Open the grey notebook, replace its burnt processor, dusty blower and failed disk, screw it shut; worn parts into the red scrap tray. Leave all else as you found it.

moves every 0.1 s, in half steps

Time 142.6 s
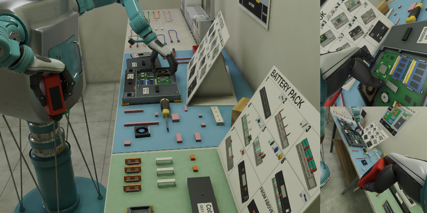C526 R432595461502599515579490560035t514513624i519563625m504563625e364599446 L500642617500600501411499545064t515492624i521413626m504413625e455568691

L499494518500574500500t500495500i500504500m500505500
L500494517499572498500t500499500m500500499
L501492514499568498500t500495500i500501500m500501500
L501492514500564500500t500501500i500499500m500501500
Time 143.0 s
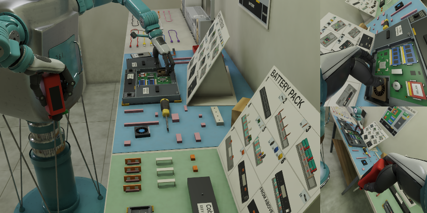C526 R432595461502599515579490560035t514513624i519563625m504563625e364599446 L500640620500600500444500583056t515488624i521416626m504417625e448568696

L501494514500564500500t500497500i500503500m500502500
L500494513500568500500t500501500i500502500m500501500
L500492513500572500500t500497500
L499490516500576500500t500501500
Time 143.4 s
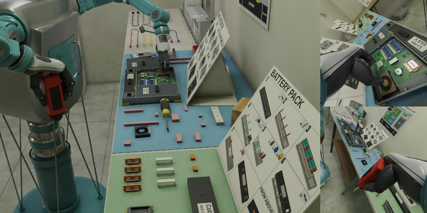C526 R432595461502599515579490560035t514513624i519563625m504563625e364599446 L500639623501600500483500599055t515488624i521418626m504418625e451568694

L499492516498578501500
Rt503544486 L498492514498578501500
L500492513500576500500
L501492514502576499500
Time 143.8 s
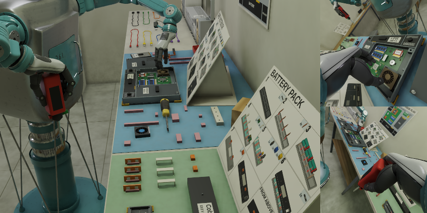C526 R432595461502599515579490560035t514513624i519563625m504563625e364599446 L500637626500600499544501590055t515488624i521418626m504418625e459568688

L501494514503576500500
L502494516503576500500e545492454
L502494516502576499500
L499494516502576499500
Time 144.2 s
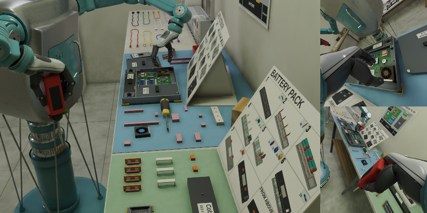C526 R432595461502599515579490560035t514513624i519563625m504563625e364599446 L500635630500600499585500553055t515488624i521418626m504418625e468567679

L499498516503576500500
L501502514502572499500e528494464
L501520512500556500500
L502534509500536500500
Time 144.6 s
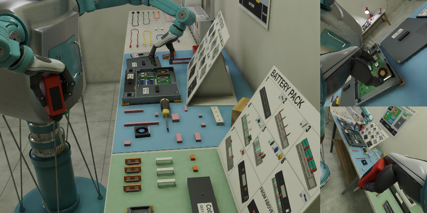C526 R432595461501599515579490560035t514513624i519563625m504563625e364599446 L500638632500600499600500509055t515488624i521418626m504418625e473567672

L499528506502518499500
L498512501502506499500
L500502500
hold
hold
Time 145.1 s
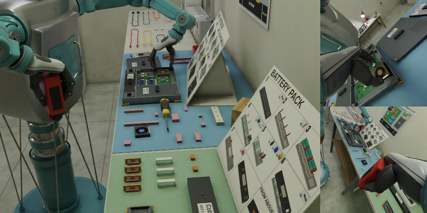C526 R432595461502599515579490560035t514513624i519563625m504563625e364599446 L500640633500600500600500504055t515488624i521418626m504418625e474569671

hold
L500514500t500498500i500501500m500501500
L500528500t500493500i500504500m500502500
L497530500501500502500t500497500i500501500m500501500
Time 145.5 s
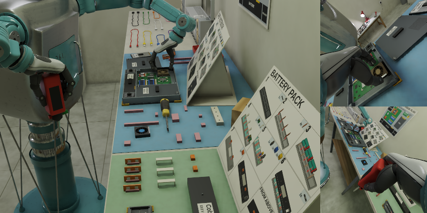C526 R432595461502599515579490560035t514513624i519563625m504563625e364599446 L500644633500600500600500505050t515485624i521420626m504419625e474570670

L499522498t500501500
L500518500
L500516500
hold
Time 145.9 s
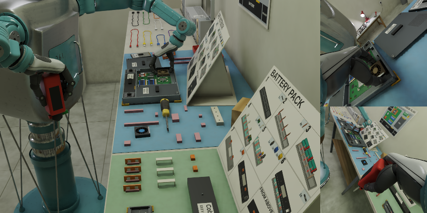C526 R432595461502599515579490560035t514513624i519563625m504563625e364599446 L500647632499600500600501505052t515487624i521419625m504419625e475572669

L500504500t500501500
hold
Lt500495500i500505500m500505500
Lt500495500
Lt500495500m500505500
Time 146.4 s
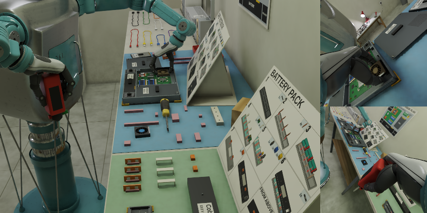C526 R432595461502599515579490560035t514513624i519563625m504563625e364599446 L500647632499600500600501505049t515485625i521420626m504422625e475572669

Lt500501500i500505500m500499500
Lm500499500
Li500505500
hold
Li500505500
hold
Lt500496500i500503500m500501500
Lt501489499i499507499m500504499
Lt501482497i499512498m500506499
Lt501482497i499513498m500506499
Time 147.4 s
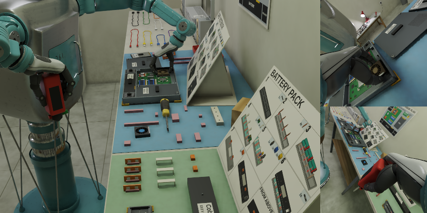C526 R432595461502599515579490560035t514513624i519563625m504563625e364599446 L500648632499600500600501505045t515483624i521423625m504422625e475573669

Lt501481496i500512498m500508498
L500498500m500509498
L500492500i500512498
L501482502
L501474502
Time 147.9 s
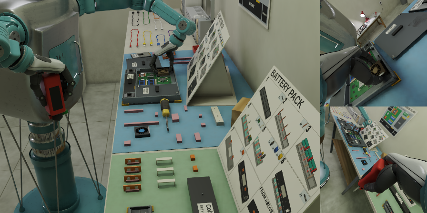C526 R432595461502599515579490560035t514513624i519563625m504563625e364599446 L500646632499600500600501504044t515483624i521423625m504423625e475572669

L500464500e496478505
L498458501
L498470501
hold
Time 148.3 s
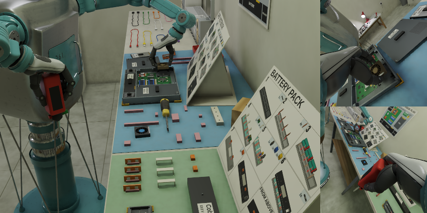C526 R432595461502599515579490560035t514513624i519563625m504563625e364599446 L500639633500600500600500505044t515483624i521423625m504423625e474568671

L500498500
hold
hold
hold
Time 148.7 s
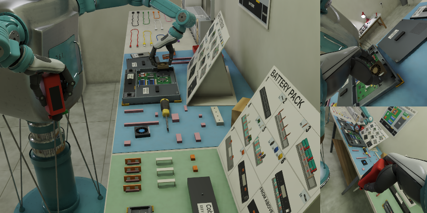C526 R432595461502599515579490560035t514513624i519563625m504563625e364599446 L500638633500600500600500505044t515483624i521423625m504423625e474568671

L512500516500480500500
L526498531500458500500
L532496539500446500500
L532494539500446500500
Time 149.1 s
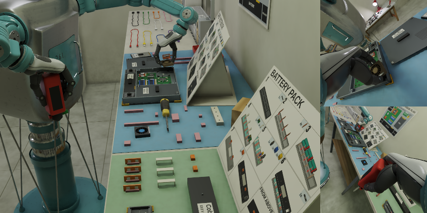C526 R432595461502599515579490560035t514513624i519563625m504563625e364599446 L505638639499600500594501534044t515483624i521423625m504423625e472569674

L529494538500446500500e486500521
L529494538500446500500e481496522
L532494539500446497500e487500520
L533494540500446497500e489502518
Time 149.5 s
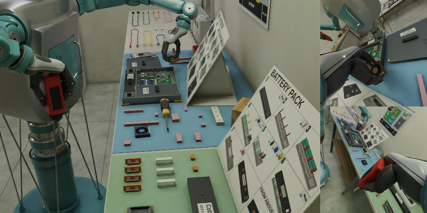C526 R432595461502599515579490560035t514513624i519563625m504563625e364599446 L512637647500600500574500567044t515483624i521423625m504423625e469569678

L532494539500446500500
L532494539500446500500
L530494537500446500500
L530494537500446500500
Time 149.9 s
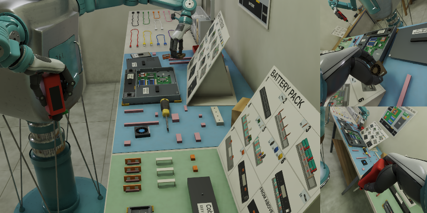C526 R432595461502599515579490560035t514513624i519563625m504563625e364599446 L519635655499600500542500591044t515483624i521423625m504423625e466570681

L530494537500446500500t500482496
L530494537500446497500
L532492539500446497500e482494519
L530492540500448500500e481492514
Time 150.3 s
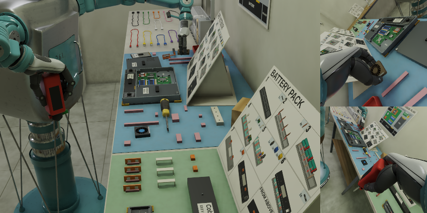C526 R432595461502599515579490560035t514513624i519563625m504563625e364599446 L525634663500600500503500600045t515483624i521423625m504423625e462570685

L532492539500446500500e484494515
L530496537500446500500
L532496536502446499500
L532496536502446499500
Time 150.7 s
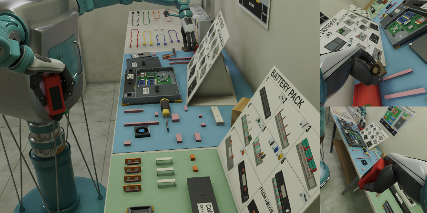C526 R432595461502599515579490560035t514513624i519563625m504563625e364599446 L532633670499600500464500593045t515483624i521423625m504423625e459569688

L534498529499446498500
L536502525499446498500
L538506521502448499500
L539508518502446499500
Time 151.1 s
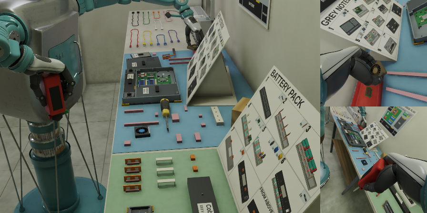C526 R432595461502599515579490560035t514513624i519563625m504563625e364599446 L540634676500600500431500573045t515483624i521423625m504423625e457569690

L541510514500446500500e505494496
L541512514500446500500e511490492
L542512513502446499500e514490489
L542512513502446499500e516492485
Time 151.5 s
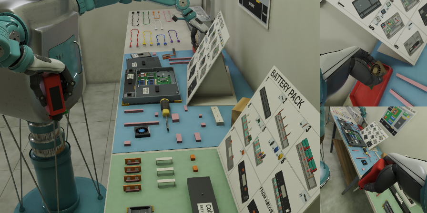C526 R432595461501599515579490560035t514513624i519563625m504563625e364599446 L548636678499600500408500540045t515483624i521423625m504423625e459568688

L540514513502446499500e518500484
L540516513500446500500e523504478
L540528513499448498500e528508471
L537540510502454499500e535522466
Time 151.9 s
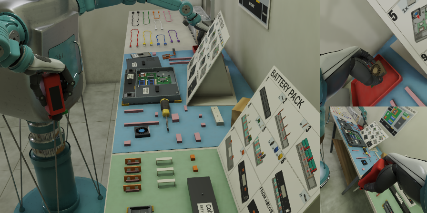C526 R432595461502599515579490560035t514513624i519563625m504563625e364599446 L557641681500600499400500503045t515483624i521423625m504423625e464568683

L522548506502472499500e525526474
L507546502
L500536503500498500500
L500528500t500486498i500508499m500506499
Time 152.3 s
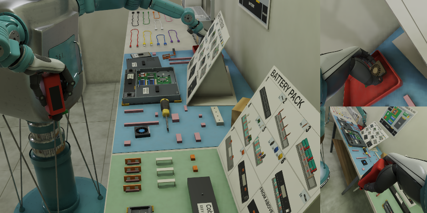C526 R432595461502599515579490560035t514513624i519563625m504563625e364599446 L559649682500600500400500495045t515483624i521423625m504423625e468574679

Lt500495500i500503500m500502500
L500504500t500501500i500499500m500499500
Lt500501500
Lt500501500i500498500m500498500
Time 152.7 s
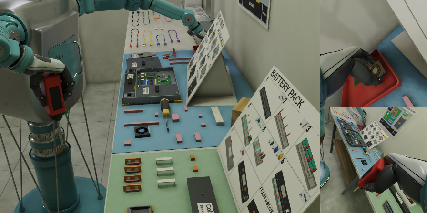C526 R432595461502599515579490560035t514513624i519563625m504563625e364599446 L559650681500600500400500495048t514485624i521422625m504422625e468575678

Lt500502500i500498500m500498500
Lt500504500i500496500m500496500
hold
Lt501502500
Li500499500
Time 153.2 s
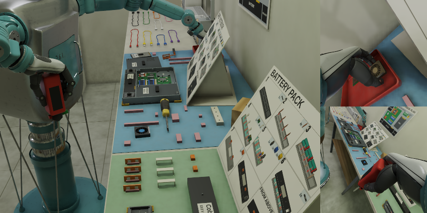C526 R432595461502599515579490560035t514513624i519563625m504563625e364599446 L559650681500600500400500495056t515489624i521418625m504418625e468575678

hold
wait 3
L500480500
L497456500
L489438496500502500500
